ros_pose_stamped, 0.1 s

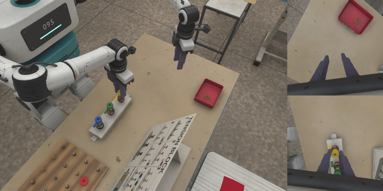R 404 69 86, 0 0 -100, 98 -19 0, 27. L 534 338 130, 0 0 -100, 73 -68 0, 44. Base. Camera 801 -361 915, -30 48 -83, 82 58 3
right_pose: {position: {x: 0.4043, y: 0.0689, z: 0.0861}, orientation: {x: 0.771, y: 0.637, z: 0.000, w: 0.002}}
right_gripper: {position: 0.0270}
left_pose: {position: {x: 0.5343, y: 0.3380, z: 0.1296}, orientation: {x: -0.916, y: -0.401, z: 0.000, w: 0.001}}
left_gripper: {position: 0.0439}
base: {forward: 0.0000, left: 0.0000, turn_left: 0.000}

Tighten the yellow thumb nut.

right_pose: {position: {x: 0.4037, y: 0.0682, z: 0.0861}, orientation: {x: 0.859, y: 0.513, z: -0.001, w: 0.002}}
right_gripper: {position: 0.0147}
left_pose: {position: {x: 0.5343, y: 0.3379, z: 0.1298}, orientation: {x: -0.916, y: -0.401, z: 0.000, w: 0.000}}
base: {forward: 0.0000, left: 0.0001, turn_left: 0.000}
